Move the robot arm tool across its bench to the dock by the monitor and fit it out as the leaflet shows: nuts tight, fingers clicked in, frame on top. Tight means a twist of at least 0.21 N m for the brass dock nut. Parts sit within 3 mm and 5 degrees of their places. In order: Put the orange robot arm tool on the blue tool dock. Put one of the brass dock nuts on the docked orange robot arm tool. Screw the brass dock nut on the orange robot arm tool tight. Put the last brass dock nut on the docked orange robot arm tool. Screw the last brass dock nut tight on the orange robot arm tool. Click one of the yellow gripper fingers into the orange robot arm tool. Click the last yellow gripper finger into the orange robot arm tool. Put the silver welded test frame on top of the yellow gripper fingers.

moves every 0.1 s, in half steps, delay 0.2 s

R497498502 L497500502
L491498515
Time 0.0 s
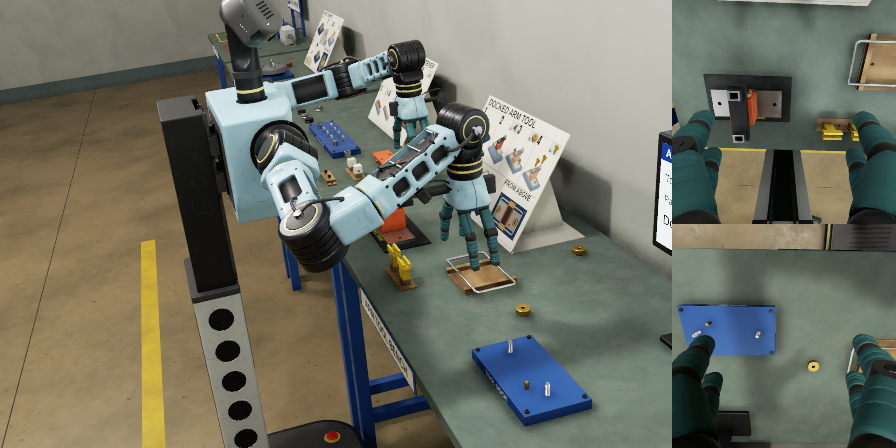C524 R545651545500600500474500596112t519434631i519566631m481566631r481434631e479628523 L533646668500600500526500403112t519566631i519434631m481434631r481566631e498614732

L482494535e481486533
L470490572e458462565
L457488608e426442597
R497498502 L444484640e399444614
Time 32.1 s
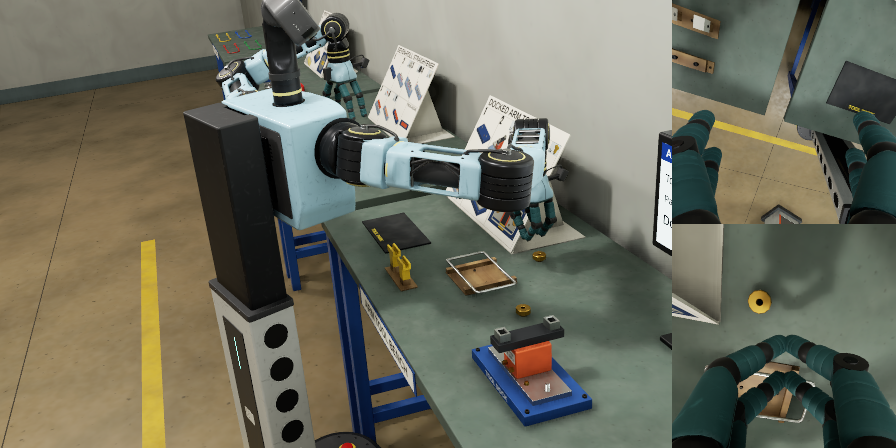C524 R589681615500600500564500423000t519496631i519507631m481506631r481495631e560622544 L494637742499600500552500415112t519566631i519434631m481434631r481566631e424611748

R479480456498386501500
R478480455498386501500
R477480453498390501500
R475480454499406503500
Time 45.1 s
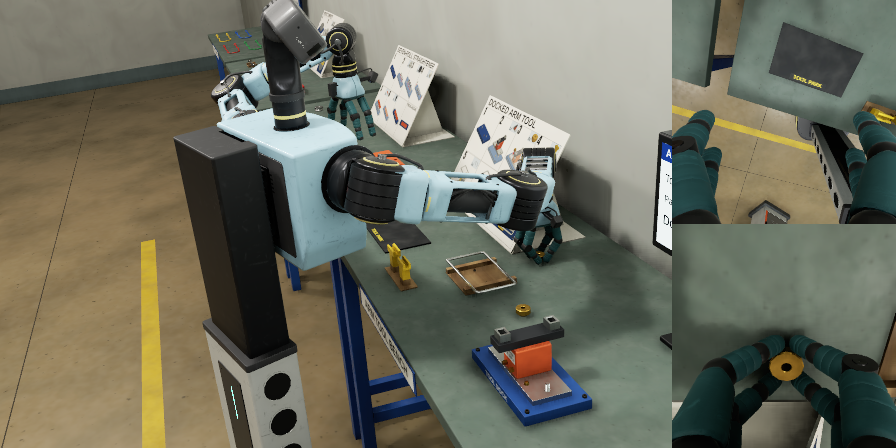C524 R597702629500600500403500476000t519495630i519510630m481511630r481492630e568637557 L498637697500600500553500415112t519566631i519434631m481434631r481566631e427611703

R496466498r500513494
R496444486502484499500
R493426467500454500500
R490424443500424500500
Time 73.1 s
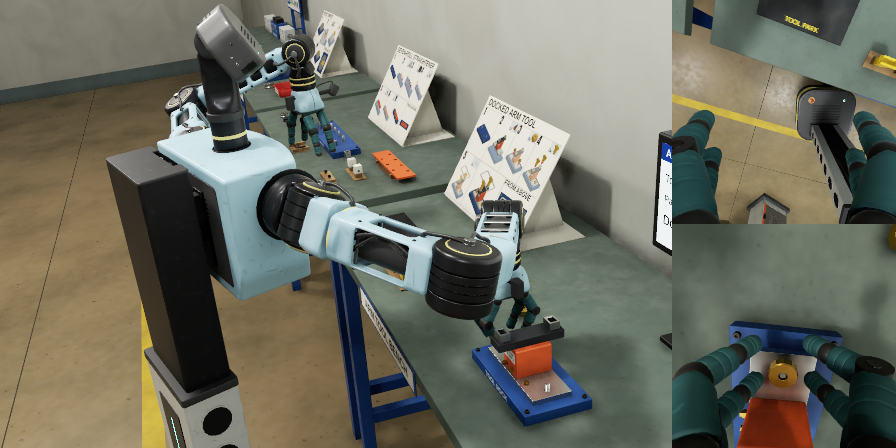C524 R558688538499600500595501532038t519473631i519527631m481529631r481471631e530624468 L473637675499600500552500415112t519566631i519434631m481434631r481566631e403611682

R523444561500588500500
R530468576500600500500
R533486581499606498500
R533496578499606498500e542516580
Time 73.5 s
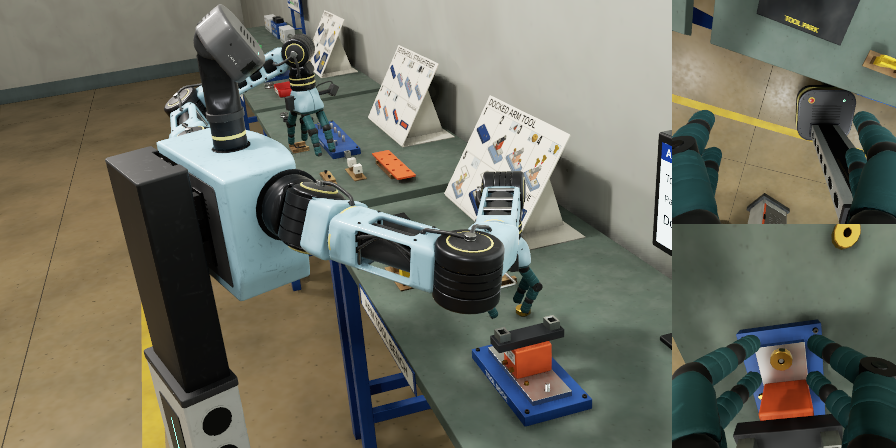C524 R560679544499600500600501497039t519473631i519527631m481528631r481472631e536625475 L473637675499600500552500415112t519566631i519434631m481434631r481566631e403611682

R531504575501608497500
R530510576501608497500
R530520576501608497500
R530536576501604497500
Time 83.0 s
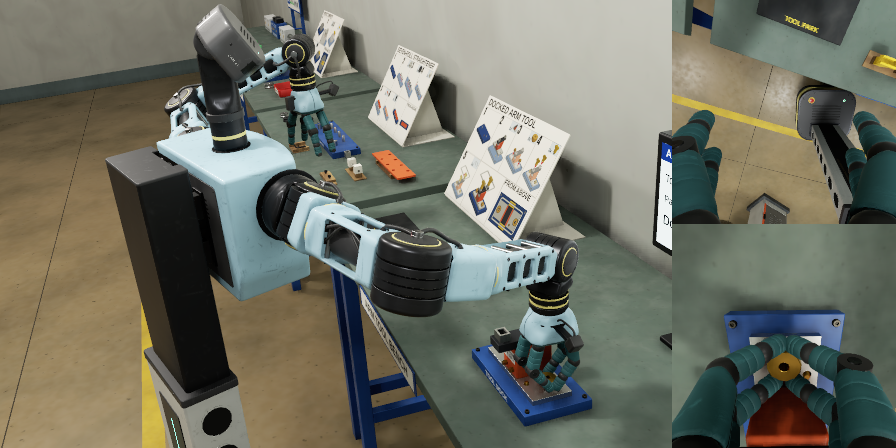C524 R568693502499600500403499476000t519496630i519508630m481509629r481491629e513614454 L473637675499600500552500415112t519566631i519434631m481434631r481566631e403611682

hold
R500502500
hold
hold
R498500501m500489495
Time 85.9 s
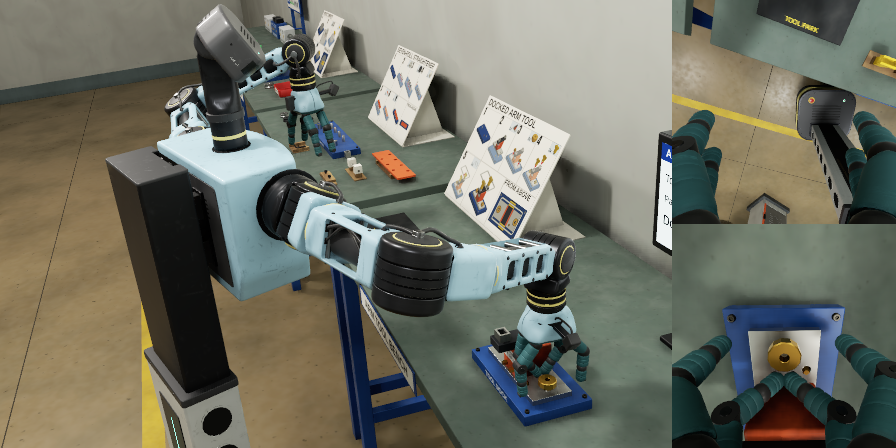C524 R570693503499600500403499476086t519448631i519551631m481506630r481493630e515615455 L473637675500600500552500415112t519566631i519434631m481434631r481566631e403611682

R527502457m500497499
R503502448m500497499
R475502450
R451502457
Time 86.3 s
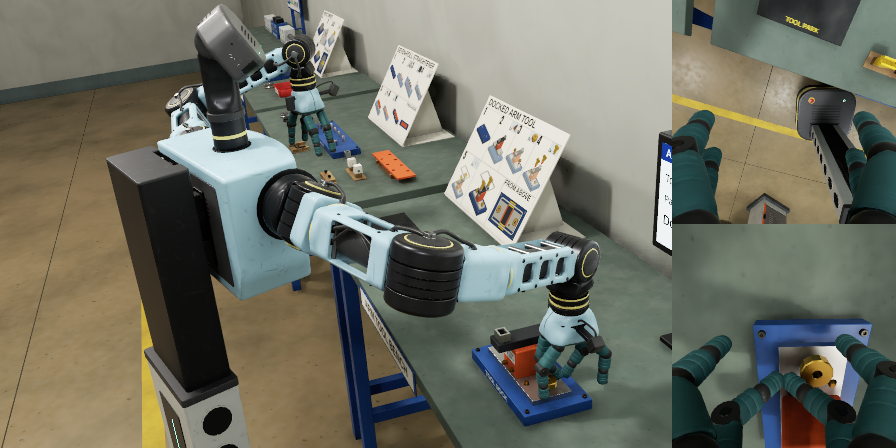C524 R576693498499600501403499477086t519448631i519551631m481504628r481491630e516615456 L474637675499600500552500415112t519566631i519434631m481434631r481566631e403611682

R435500473m500502501
R426498488m500507503
R433496510m500512505
R447496524m500506503r500508497
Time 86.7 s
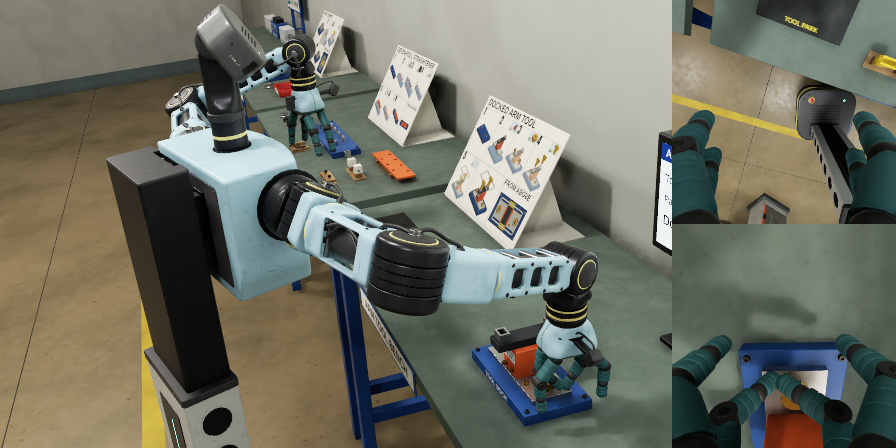C524 R568693492500600500403500477086t519448631i519551631m481503628r481489631e508610452 L474637674499600500552500415112t519566631i519434631m481434631r481566631e403611682

R468498542m500500501r500512495
R490500551500498500500m500496498r500512494
R517502546r500507496
R540502536r500501500
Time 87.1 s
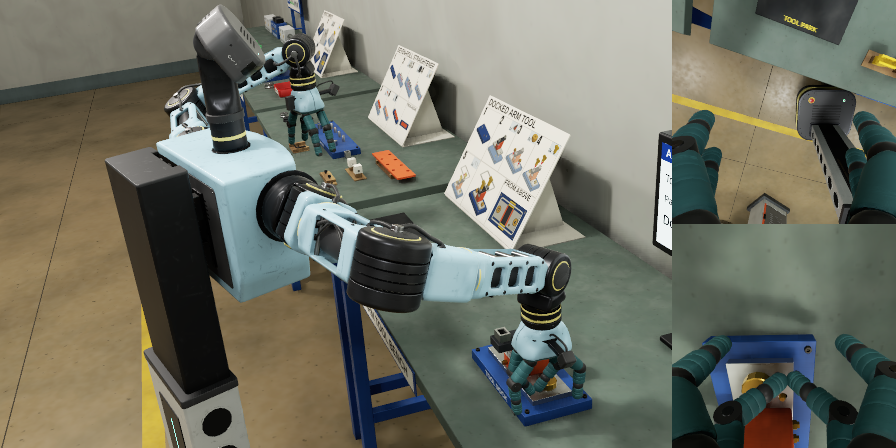C524 R562693496500600500403500477086t519448631i519551631m481510632r481498628e507609452 L473636675499600500552500415112t519566631i519434631m481434631r481566631e403611682

R559500522r500497502
R568502509r500493504
R566502491r500486507
R553506476m500490496r500485506
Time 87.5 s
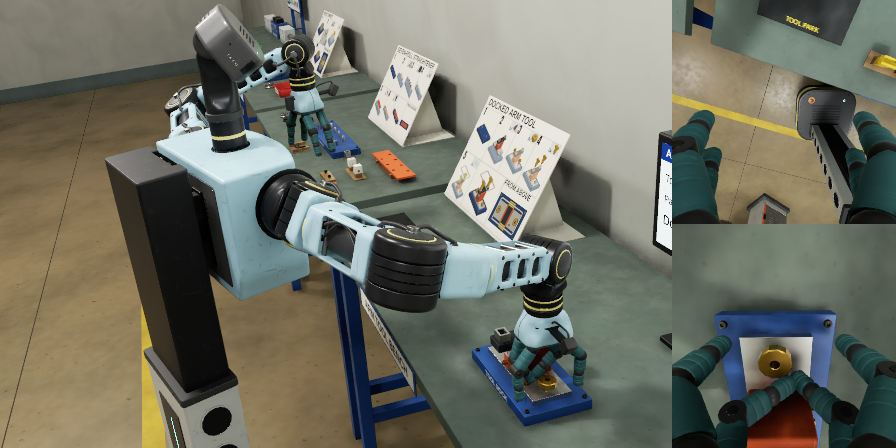C524 R568693502499600500403499476086t519448631i519551631m481513632r481504625e514614455 L473637675500600500552500415112t519566631i519434631m481434631r481566631e403611682

R531504456m500486494r500493503
R504502450m500488495r500501500
R476498451m500492497r500505498
R457496459m500499500e459480476
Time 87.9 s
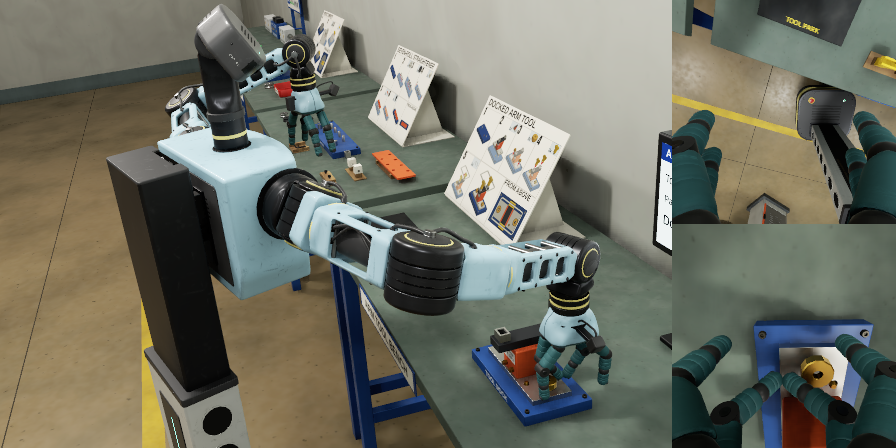C524 R576694497499600500403499476086t519448631i519551631m481502627r481489631e516615456 L474637675499600500552500415112t519566631i519434631m481434631r481566631e403611682

R444496472m500503501
R435498487m500504502
R435502506m500508504
R443500522m500504502r500507498
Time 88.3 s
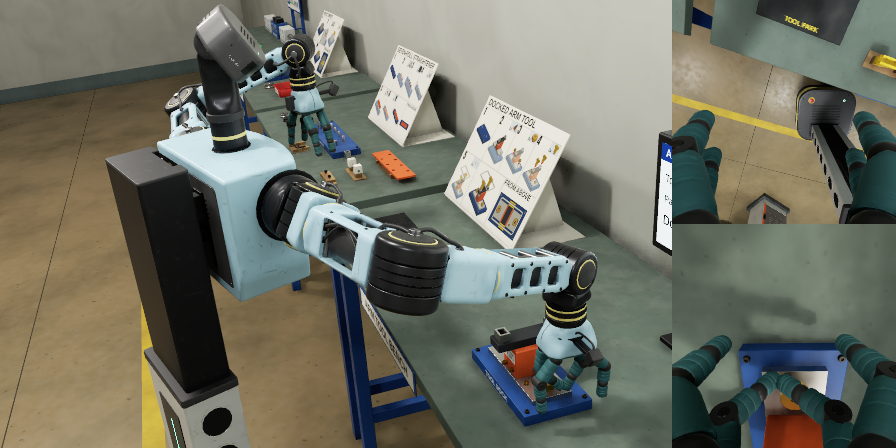C524 R570693492500600500403500477086t519448631i519551631m481501627r481489631e508611452 L473637675499600500552500415112t519566631i519434631m481434631r481566631e403611682

R465500541m500501500r500512495
R488498555r500513494
R520498554
R544498543m500495498r500502499
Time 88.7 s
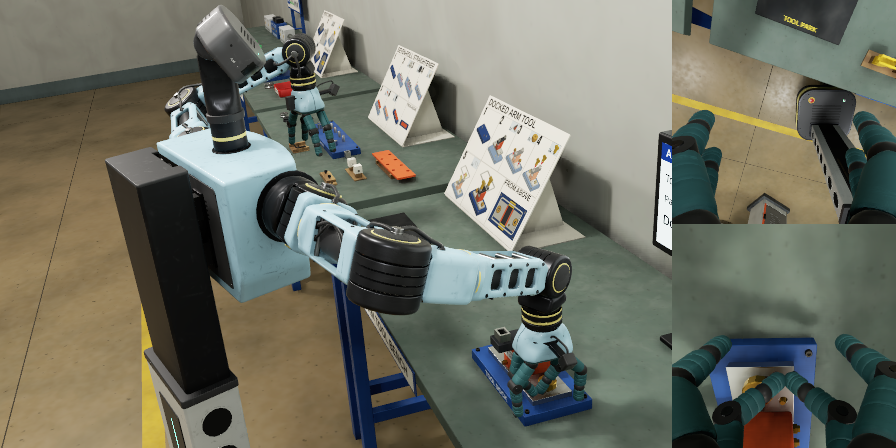C524 R562693496500600500403500477086t519448631i519551631m481510631r481498628e507610451 L473636675500600500552500415112t519566631i519434631m481434631r481566631e403611682

R559498526r500497502
R568498509r500493504
R562500489r500487506
R552502474m500488496r500487506
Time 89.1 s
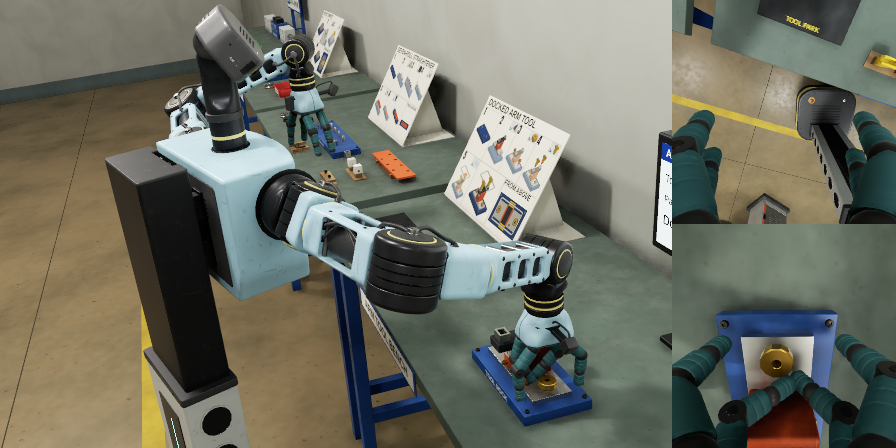C524 R570693503499600500403499476086t519448631i519551631m481513632r481501626e514614455 L473637675500600500552500415112t519566631i519434631m481434631r481566631e403611682

R531502456m500487495r500496502
R505502452r500502499
R476498456r500505498
R455496462
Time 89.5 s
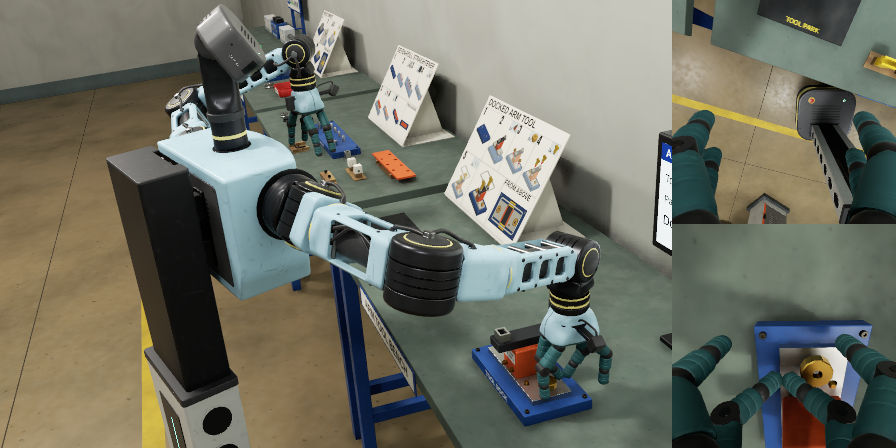C524 R576693498499600500403499476086t519448631i519551631m481504629r481490631e516615456 L474637675499600500552500415112t519566631i519434631m481434631r481566631e403611682

R440496472
R431498485
R431500504
R440502522
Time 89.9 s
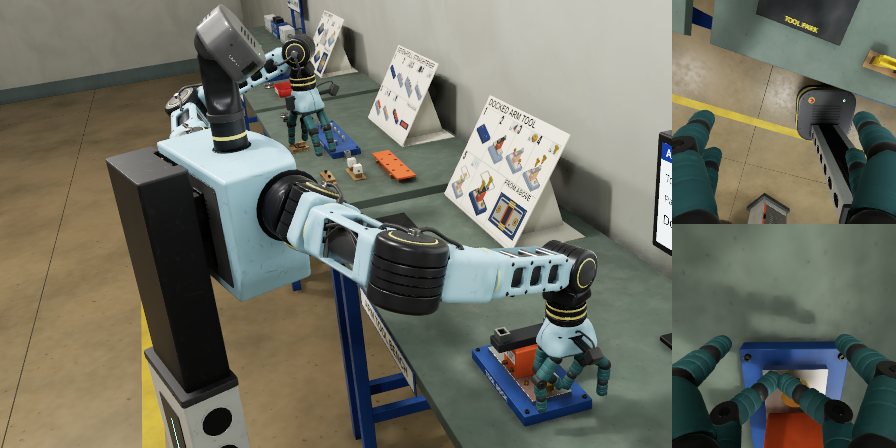C524 R569693492500600500403500477086t519448631i519551631m481499626r481488632e508610452 L474637675499600500552500415112t519566631i519434631m481434631r481566631e403611682

R463502543r500513494
R489502557r500512495
R520502561
R540504555
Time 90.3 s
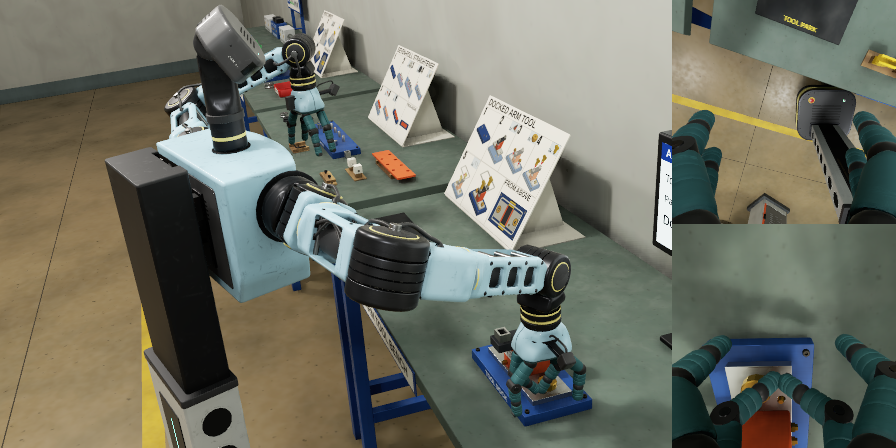C524 R562693496500600500403500477086t519448631i519551631m481506629r481494629e507609451 L473636674500600500552500415112t519566631i519434631m481434631r481566631e403611682

R538504537
hold
hold
hold
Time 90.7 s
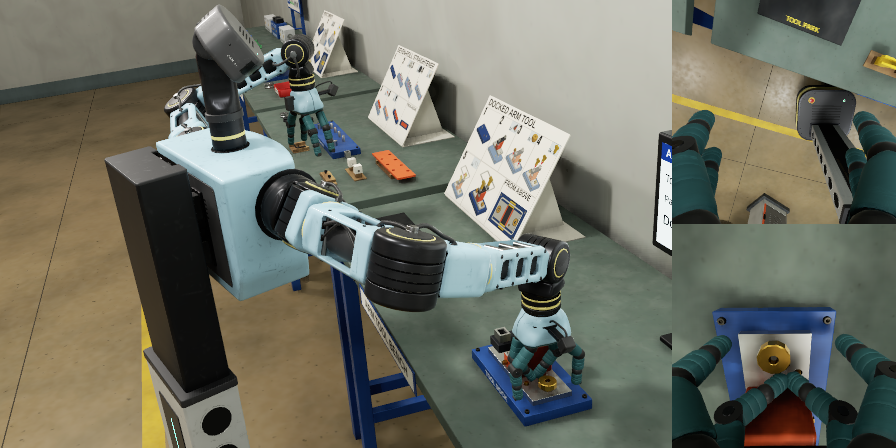C524 R568694503499600500403499476086t519448631i519551631m481508630r481496629e513613454 L474637675499600500552500415112t519566631i519434631m481434631r481566631e403611682

hold
hold
R523502495
R545504488
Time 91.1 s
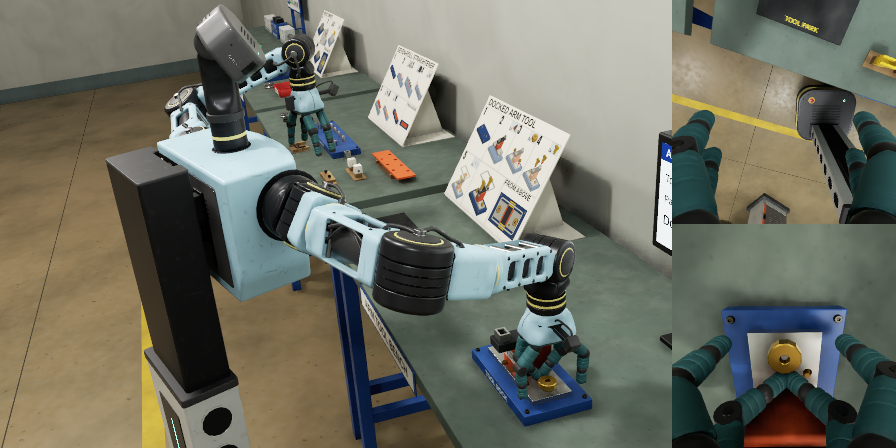C524 R567693503500600500403500476086t519448631i519551631m481508630r481496629e513613454 L473637675500600500552500415112t519566631i519434631m481434631r481566631e403611682

R554504480
R546502471
R527500457
R503500448r500506497
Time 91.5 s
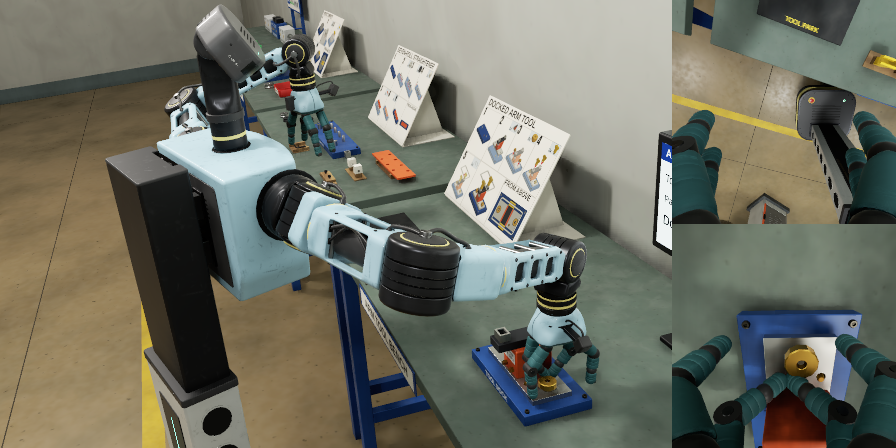C524 R574694502499600500403499476086t519448631i519551631m481507630r481495629e516615456 L473637675500600500552500415112t519566631i519434631m481434631r481566631e403611682

R473500451
R449500457e456474476
R434498471e451474475
R425498486e449474476
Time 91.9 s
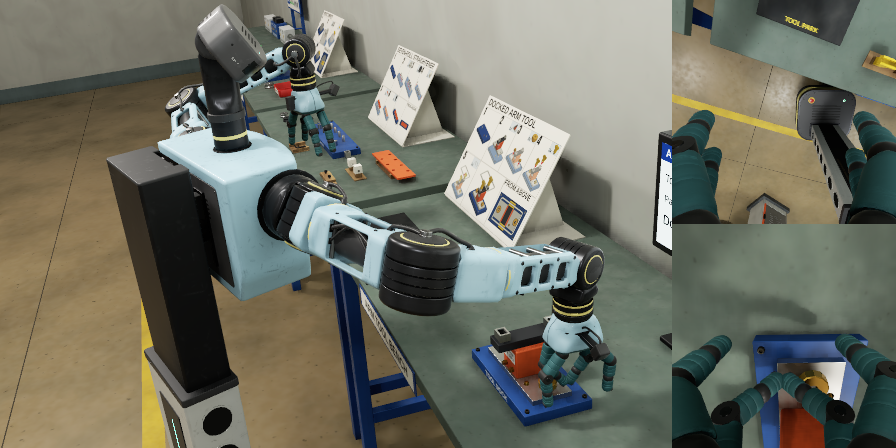C524 R574694494500600500403500477086t519448631i519551631m481501627r481491631e512612454 L474637675499600500552500415112t519566631i519434631m481434631r481566631e403611682

R432498505e464482485
R444498524
R468498542
R492498550
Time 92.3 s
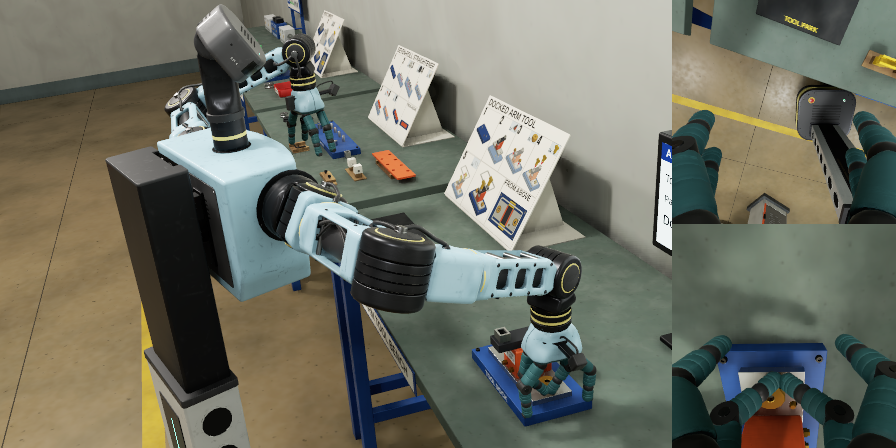C524 R563693492500600500403500477086t519448631i519551631m481504629r481492630e505609451 L473636674499600500552500415112t519566631i519434631m481434631r481566631e403611682

R521500551
R542500544
R562500530
R569498511
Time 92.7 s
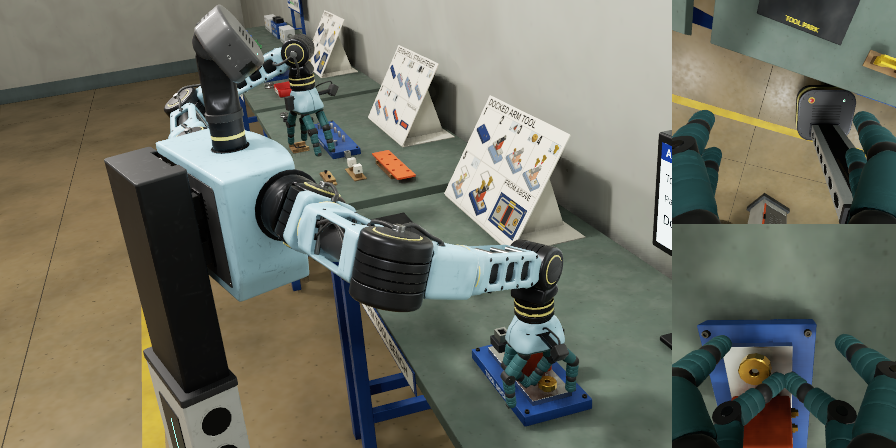C524 R563693500500600500403500476086t519448631i519551631m481508630r481496628e510612453 L473637675500600500552500415112t519566631i519434631m481434631r481566631e403611682

R565498490
R550498475
R528500458
R502502451
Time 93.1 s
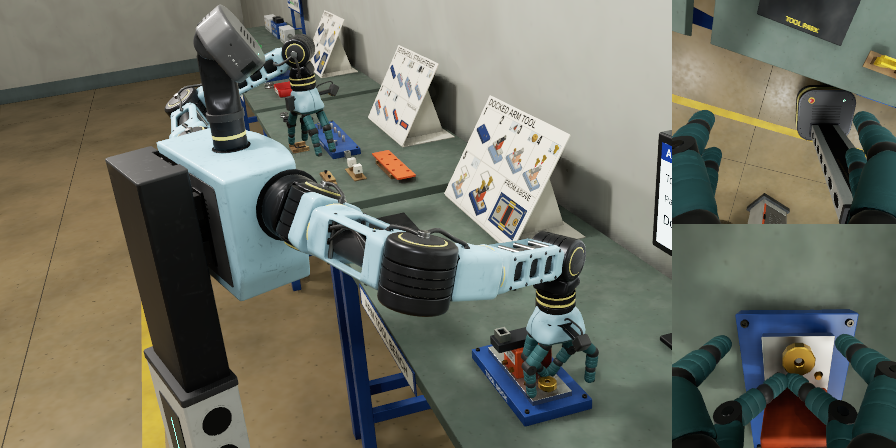C524 R573693502499600500403499476086t519448631i519551631m481507630r481496629e516615456 L473637675499600500552500415112t519566631i519434631m481434631r481566631e403611682

R474502452
R453502459
R434502471
R428502487
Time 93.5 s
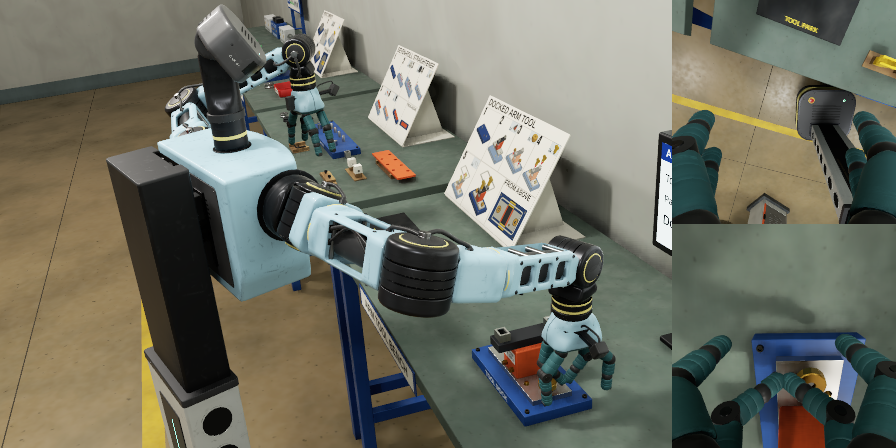C524 R573693494500600500403500477086t519448631i519551631m481502628r481491630e512613454 L474637675499600500552500415112t519566631i519434631m481434631r481566631e403611682

R431502506
R444502524
R469500541
R493498549
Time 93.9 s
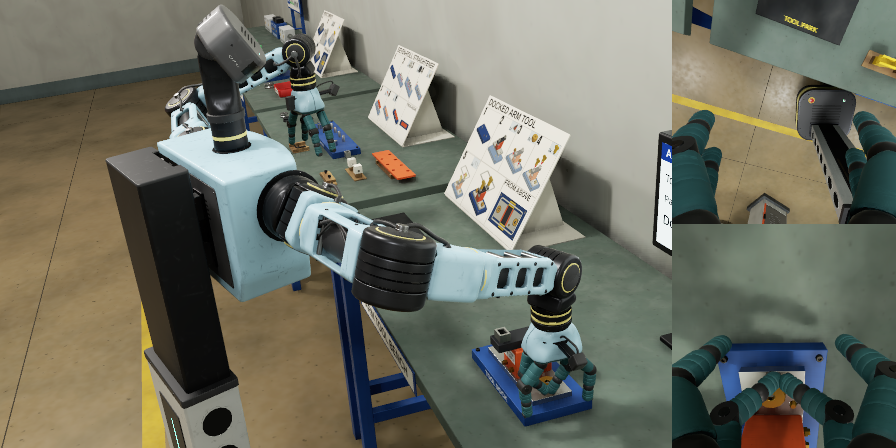C524 R564694492500600500403500477086t519448631i519551631m481503628r481491630e506608451 L473636674499600500552500415112t519566631i519434631m481434631r481566631e403611682

R521500551
R542502544
R560504531
R568504514
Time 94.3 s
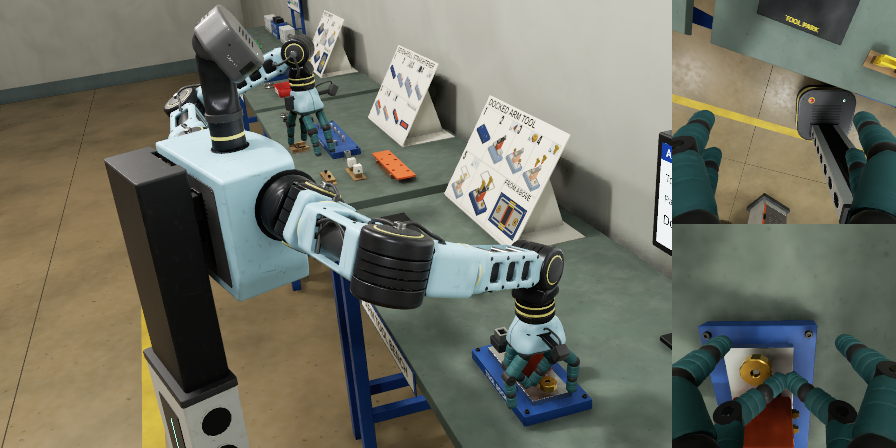C524 R563693500500600500403500476086t519448631i519551631m481508630r481497628e510611453 L473637675500600500552500415112t519566631i519434631m481434631r481566631e403611682

R562504493
R550502478
R526498459
R501498450
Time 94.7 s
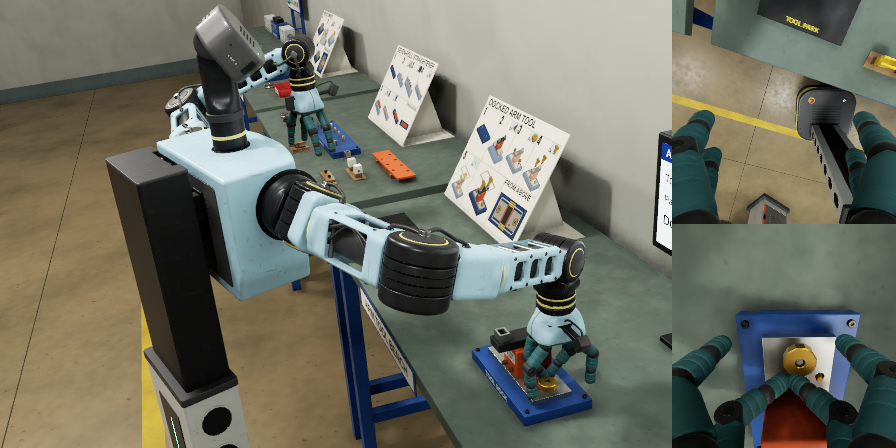C524 R574694502499600500403499476086t519448631i519551631m481508631r481497628e517615456 L473637675499600500552500415112t519566631i519434631m481434631r481566631e403611682

R474500448
R453502452e455478474
R435504465e451476475
R427502482e453476478
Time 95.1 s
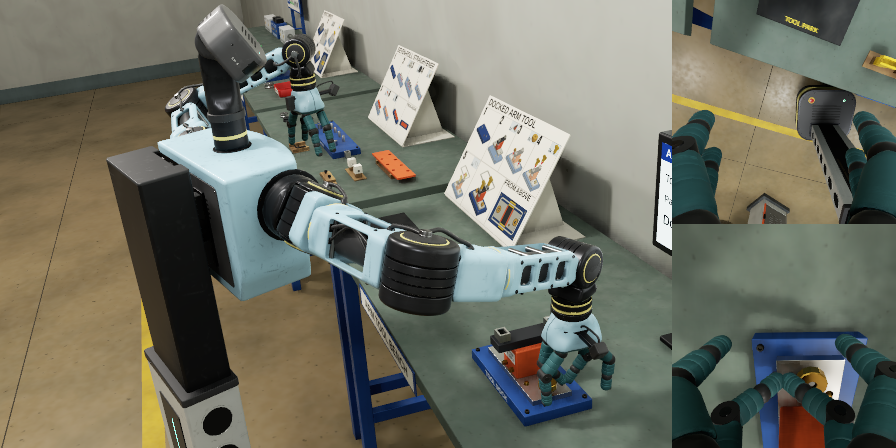C524 R573694494500600500403500477086t519448631i519551631m481501627r481490631e512612454 L474637675499600500552500415112t519566631i519434631m481434631r481566631e403611682

R432500508
R443496527
R467498545
R491500553r500509496
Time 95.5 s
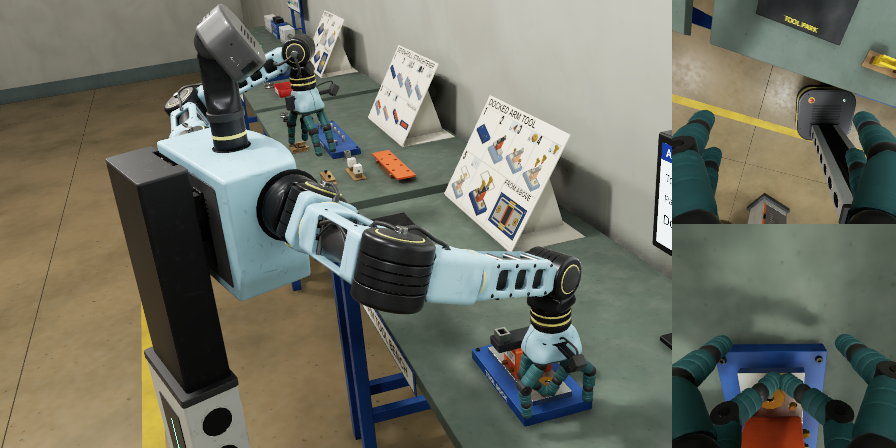C524 R564694492500600500403500477086t519448631i519551631m481503628r481492630e505609451 L473636674499600500552500415112t519566631i519434631m481434631r481566631e403611682

R519500552
R536498546
R535498530
hold
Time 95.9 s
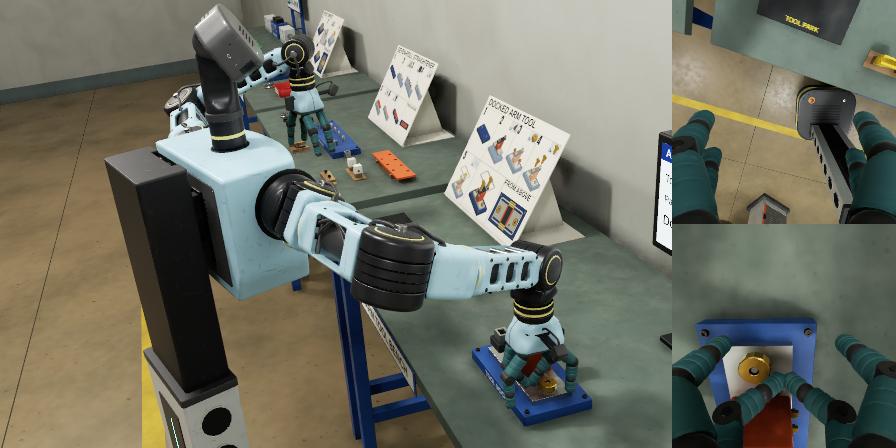C524 R564693501500600500403500476086t519448631i519551631m481507630r481495629e510612453 L473637675500600500552500415112t519566631i519434631m481434631r481566631e403611682

hold
R498498501
hold
hold
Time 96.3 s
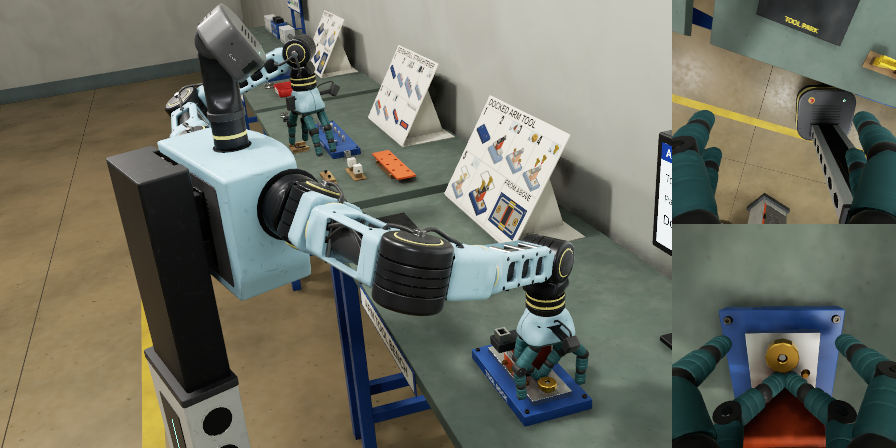C524 R567694503499600500403499476086t519448631i519551631m481506630r481494629e513613454 L474637675499600500552500415112t519566631i519434631m481434631r481566631e403611682

R522502498
R545504493
R556502483
R549498473
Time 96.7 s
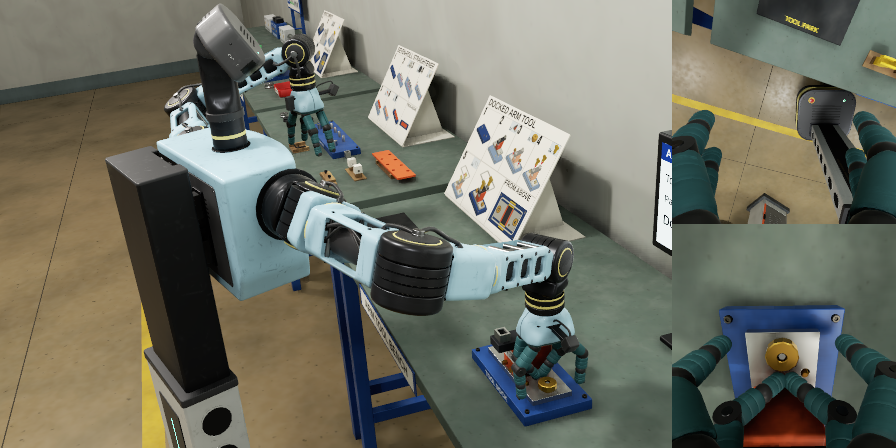C524 R568694503500600500403500476086t519448631i519551631m481506630r481495629e514614455 L473637675499600500552500415112t519566631i519434631m481434631r481566631e403611682

R528498458
R504500450
R474500452
R451500457
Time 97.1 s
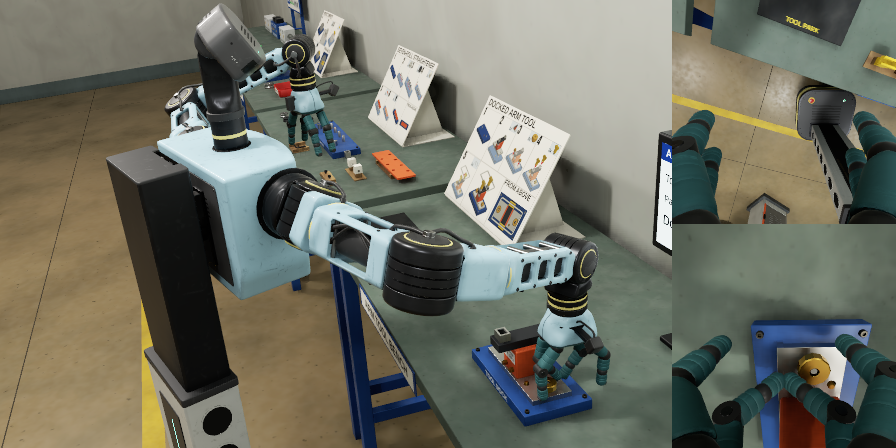C524 R576694498499600500403499476086t519448631i519551631m481505629r481493630e515615455 L474637675499600500552500415112t519566631i519434631m481434631r481566631e403611682

R434500471
R426500488
R428498510
R442498528
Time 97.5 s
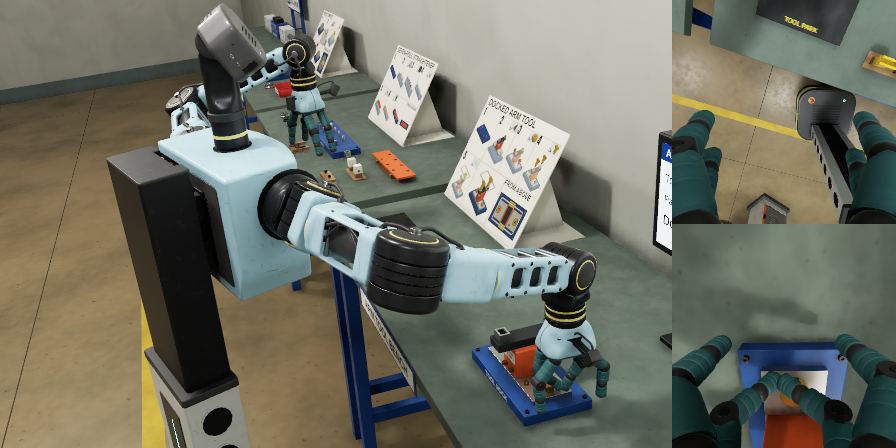C524 R569694492500600500403500477086t519448631i519551631m481500626r481490631e508610452 L474637674499600500552500415112t519566631i519434631m481434631r481566631e403611682

R466496548
R492496555
R522496553
R540498544
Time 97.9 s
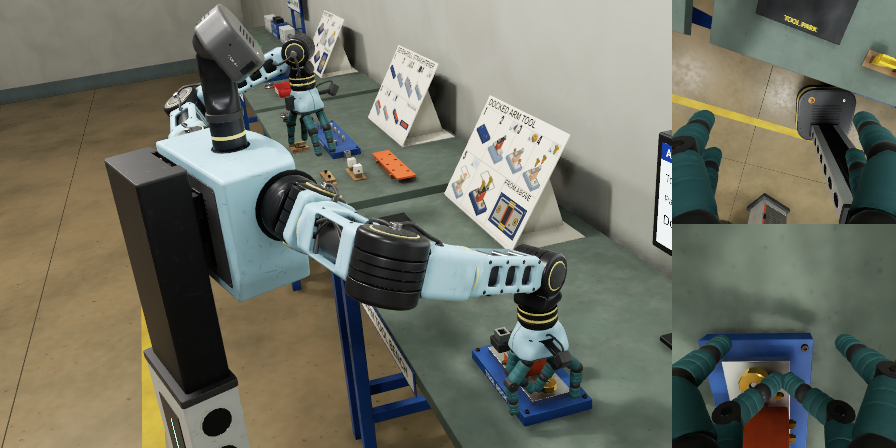C524 R562693498500600500403500476086t519448631i519551631m481505629r481493630e507609452 L473637675500600500552500415112t519566631i519434631m481434631r481566631e403611682

R534498528
hold
hold
hold
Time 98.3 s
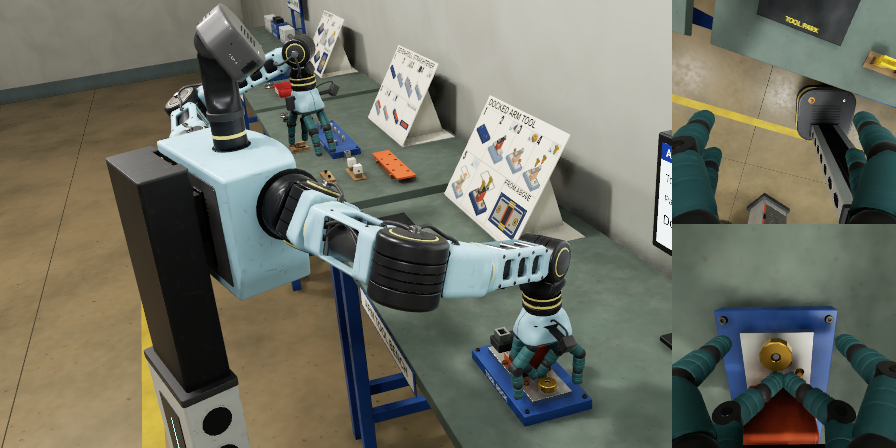C524 R567693503499600500403499476086t519448631i519551631m481505629r481493630e513613454 L474637675499600500552500415112t519566631i519434631m481434631r481566631e403611682

hold
hold
Rt500512500i500489500m500523502r500479501
R499498498
